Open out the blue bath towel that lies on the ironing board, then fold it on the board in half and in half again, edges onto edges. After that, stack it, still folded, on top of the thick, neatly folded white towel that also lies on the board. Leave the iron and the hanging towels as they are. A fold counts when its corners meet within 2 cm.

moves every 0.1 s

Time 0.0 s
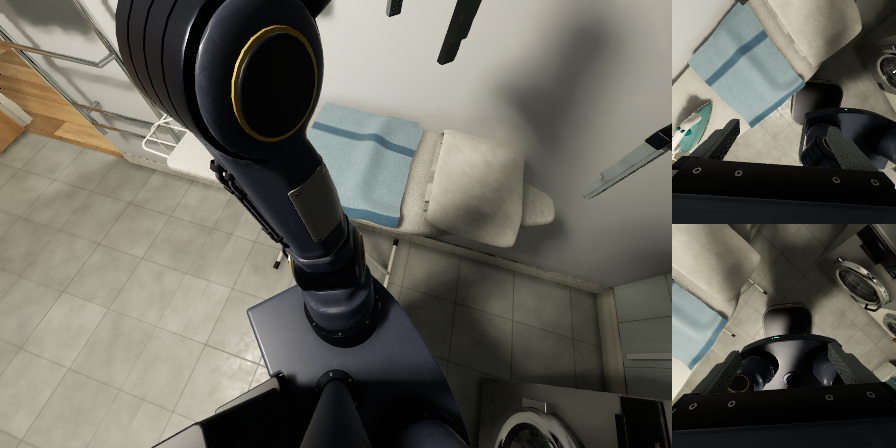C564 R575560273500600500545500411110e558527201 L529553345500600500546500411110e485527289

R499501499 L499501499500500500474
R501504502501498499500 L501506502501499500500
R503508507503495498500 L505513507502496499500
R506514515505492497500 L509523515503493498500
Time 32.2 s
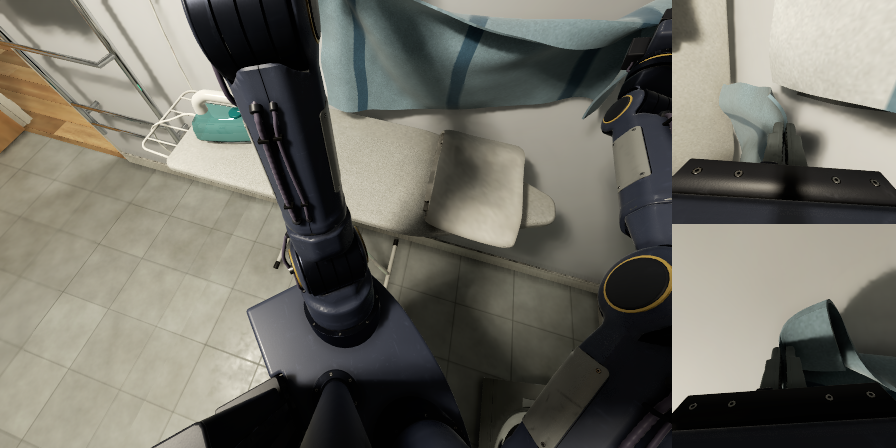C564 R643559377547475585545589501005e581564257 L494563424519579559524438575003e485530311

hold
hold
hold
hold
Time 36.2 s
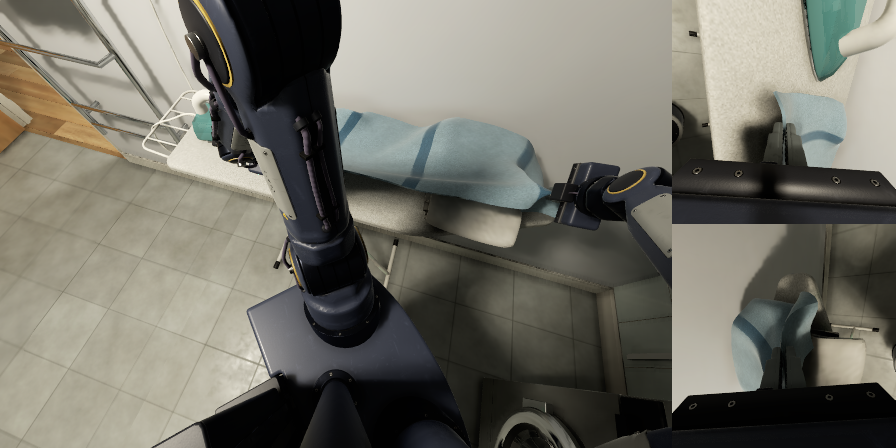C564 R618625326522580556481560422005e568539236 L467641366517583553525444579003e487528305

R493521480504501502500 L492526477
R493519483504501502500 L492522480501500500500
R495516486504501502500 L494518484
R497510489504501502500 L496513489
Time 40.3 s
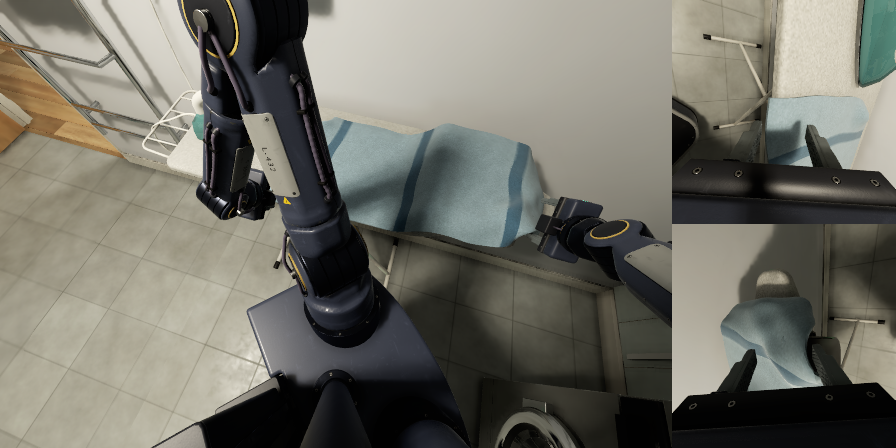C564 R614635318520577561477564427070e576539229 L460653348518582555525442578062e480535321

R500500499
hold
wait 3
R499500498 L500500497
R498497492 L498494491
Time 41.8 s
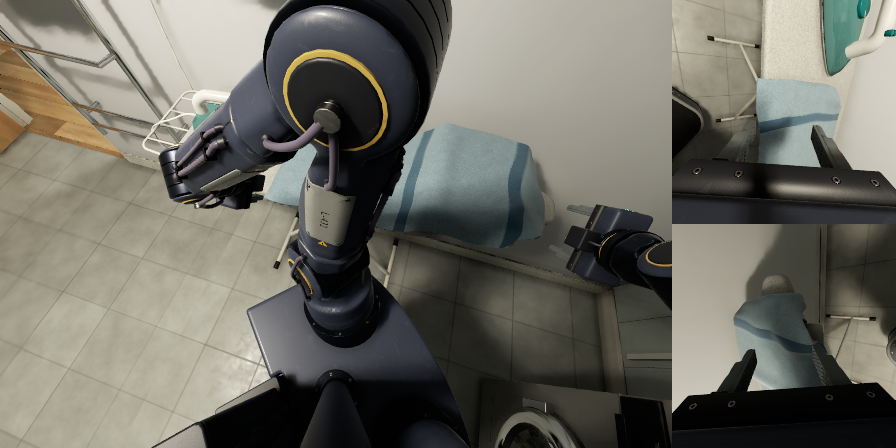C563 R609615303520577561477564427070e564529210 L461623340517582554525443578070e507526287

R490469500500499500500 L517470518499505503500e525505476
R490479503499496497500 L518480521498509505500e515503484
R492492504497492495500 L519489521497513507500
R492498505497490494500 L520495523496514508500
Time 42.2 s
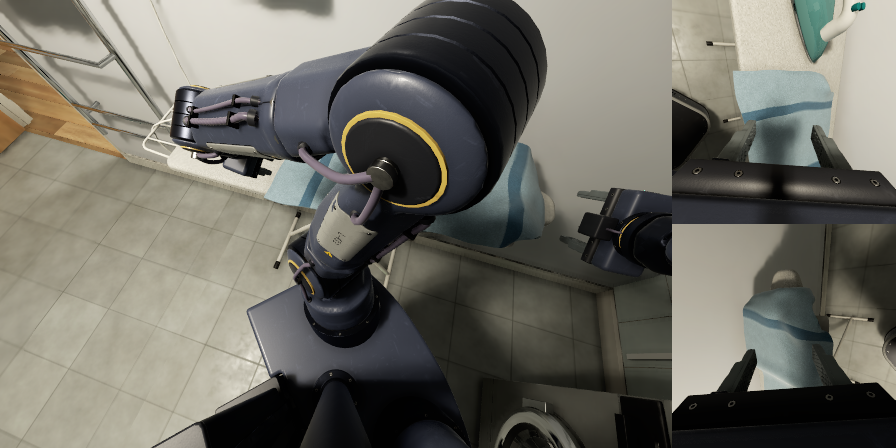C563 R606605304519577561484564424070e559527207 L469614349517585549539448576070e514528279

R491500504497489493500 L520497524496514508500
R490501505497489493500 L520499525496515508500
R489503506497489493500 L520500525496515508500
R489505507497489493500 L521499526496514509500e495499509
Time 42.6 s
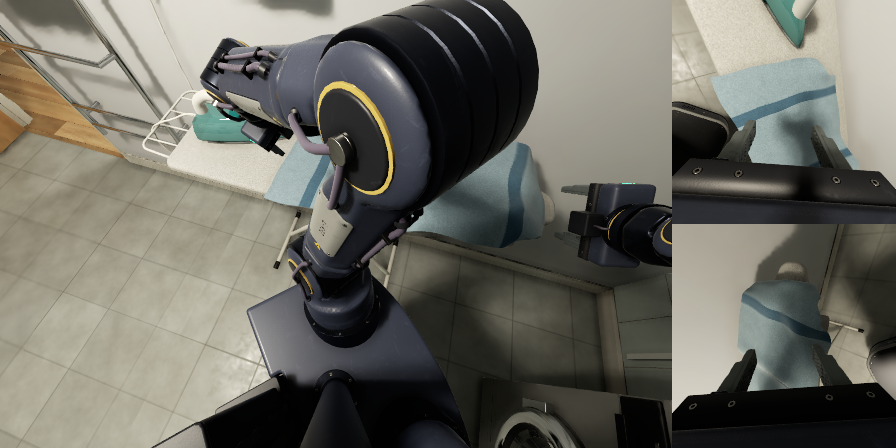C564 R602605306517578560500561421070e559528207 L477613358516590540558458570070e511527280

R488506507496490493500 L521498526496514509500e495499512
R488505507496490494500 L520499524496514508500e492498514
R487505506497489494500 L520499525496514508500e490498516
R488506506497489493500 L520499525496514508500e489498518
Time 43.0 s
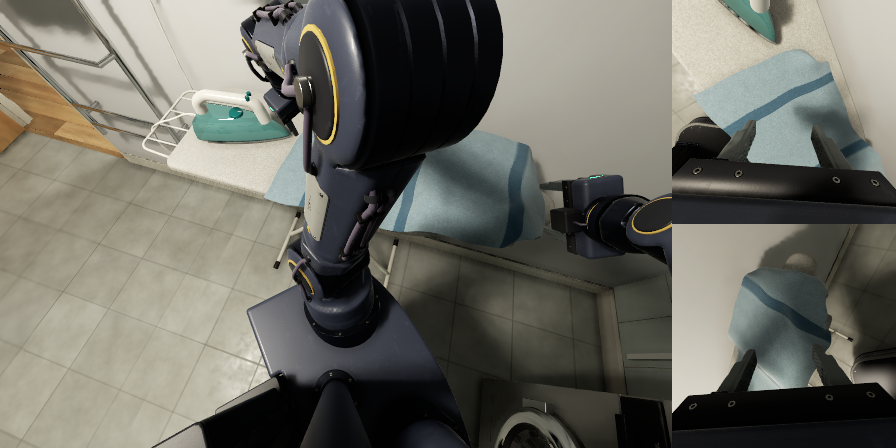C564 R597607309515580558521555419070e559528210 L487612371511595530578473556070e508526286

R488506507497490493500 L520498525496514508500
R487506507497490493500 L519498525497514508500
R488506506497489494500 L519499524497514508500
R488505506497489494500 L520499522496514508500
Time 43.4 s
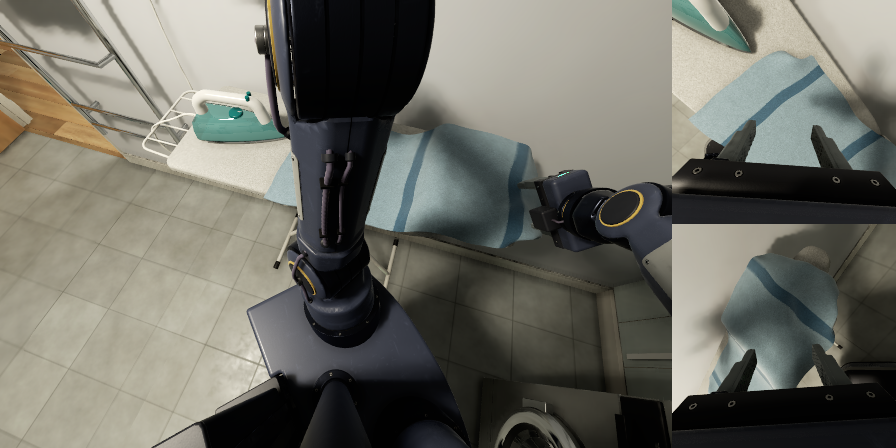C564 R592610313514581557539548422070e558528213 L496611382504597523591487539070e502526296

R489505506497490493500 L523499520496514508500
R487505506497490493500 L527500516497513507500
R487506506497490493500 L533502513498513506500
R488506507497489494500 L541503508500512503500
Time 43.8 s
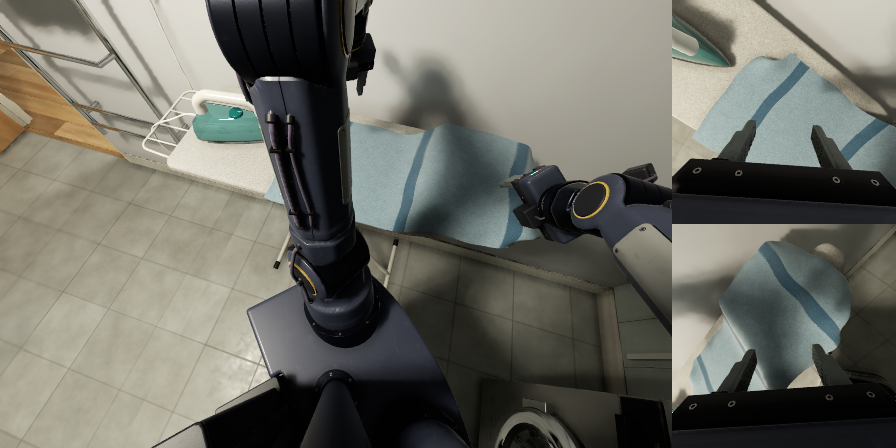C564 R587612316514582555555539427070e557529217 L508611390497598517598499520070e490528308

R488506507497489494500 L546505502502510501500
R489506505497490493500 L549506497502509500500
R488505506497490493500 L551506495502509499500
R488505507497489493500 L549506495502509499500
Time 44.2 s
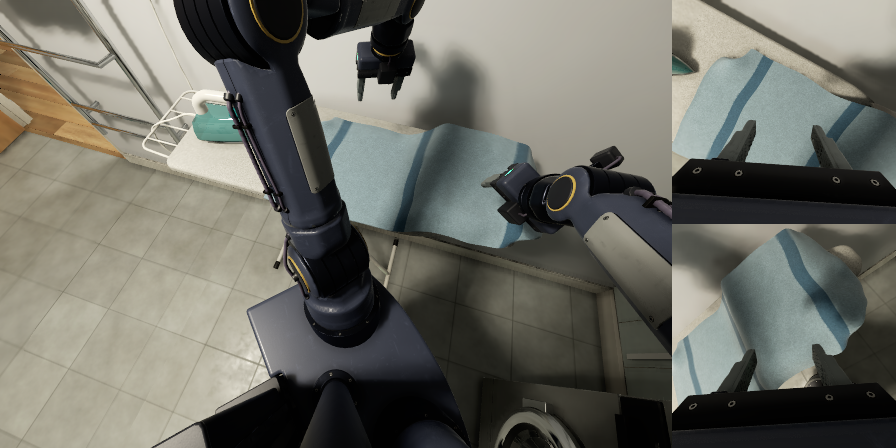C564 R582614319514583553568531434070e556530221 L526613390499598519600500507070e479535321

R488506506497489493500 L548506495502509500500
R488506506497490493500 L550506494502509500500
R488505506496490493500 L550507494502509499500
R488505506496490494500 L549506494502509499500
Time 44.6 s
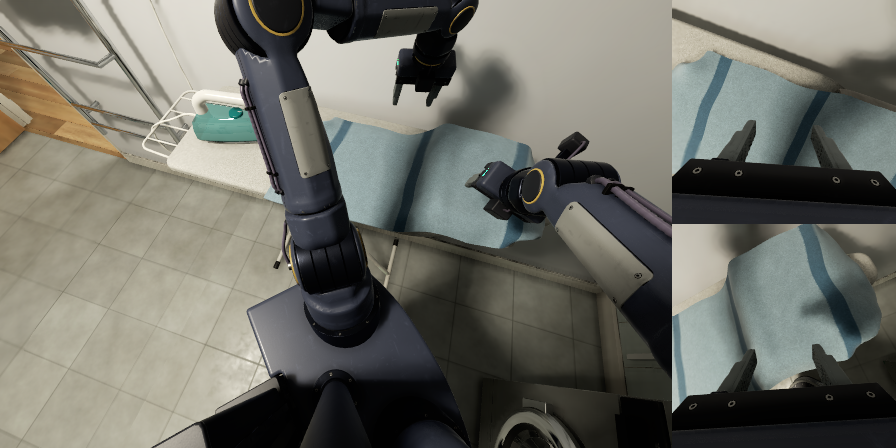C564 R577616323514585551582518446070e554531225 L550616388502597522600500492070e482544337

R488506506497489494500 L549506494501509500500
R488506507497489493500 L550506494502509500500
R489505506497490493500 L548506495502509499500e530521525
R488505505497491494500 L545505494502509499500e530521521
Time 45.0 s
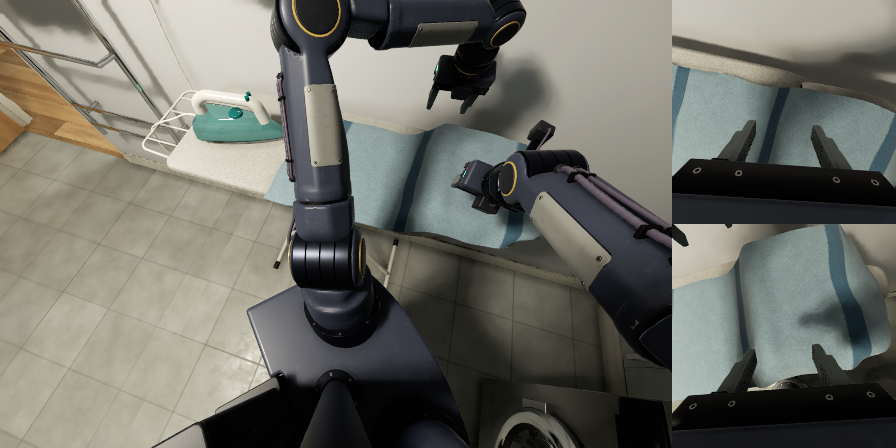C564 R572618326515586549590509457070e553532229 L569618386505597524598500481070e494553349

R490504505498491495500 L541505495501508499500
R492504504498493496500 L531504496501506500500
R495503502499495497500 L521503497501504500500
R496501500 L511502497
